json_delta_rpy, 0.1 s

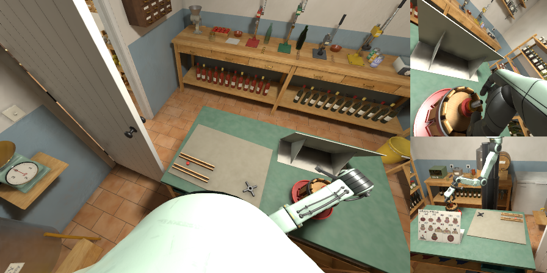R 363 -579 211, -13 -8 -99, 58 -81 -1, 28, tips 22 23 129, 22 88 131, 8 52 88, -13 48 79. Base. Camera 104 2 944, 59 2 -80, 3 -100 0

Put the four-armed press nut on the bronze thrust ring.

{"arm": {"position": {"x": 0.0, "y": -0.1, "z": 2.4}}}
